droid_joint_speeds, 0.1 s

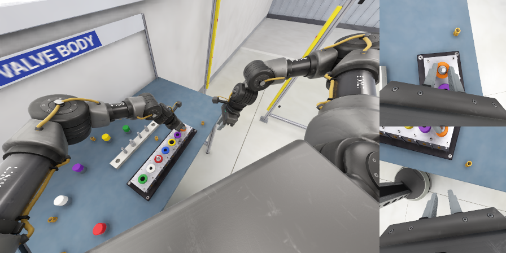R joints 106 65 -122 130 -57 -6 -90, 409 -337 143, 13 24 -96, 87 -50 0, 26. L joints 85 -10 -115 70 -35 0 -81, 536 -181 73, 13 -50 -86, -97 -26 0, 26. Torso joints 829. Base. Camera 117 -32 657, 54 -26 -80, -43 -90 0

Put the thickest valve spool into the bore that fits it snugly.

[-0.02, -0.07, 0.01, 0.02, 0.01, -0.03, 0.08, 0.77, 0.22, 0.14, 0.15, 0.30, -0.16, -0.04, 0.20, 0.76, -0.001, 0.000, 0.000, 0.00]
